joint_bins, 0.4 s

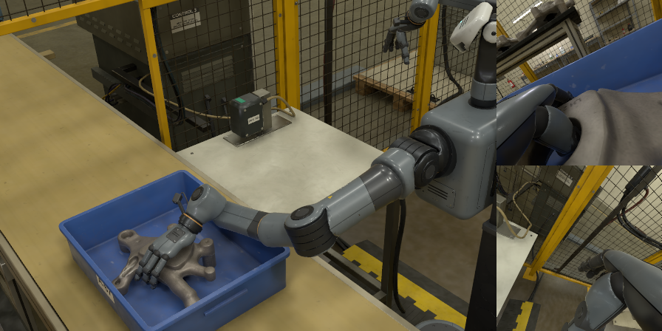R joints 91 95 -71 104 -98 78 -129, 560 -298 291, 0 0 -100, 94 -34 0, 96, tips 17 -13 122, 29 106 123, 6 107 125, -18 107 121. L joints 0 80 -21 89 24 -85 126, 444 721 39, 11 35 -93, 28 -91 -31, 36, tips 24 -41 121, 29 -102 125, 6 -85 125, -16 -90 123. Torso joints 581. Camera -650 1176 1068, 69 -48 -53, -61 -79 -7

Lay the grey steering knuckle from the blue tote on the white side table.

128 128 128 128 128 128 128 255 128 128 128 128 128 128 128 128 128 128 128 128 128 128 128 129 128 128 128 47 129 122 121 128 132 128 128 129 127 128 132 127 128
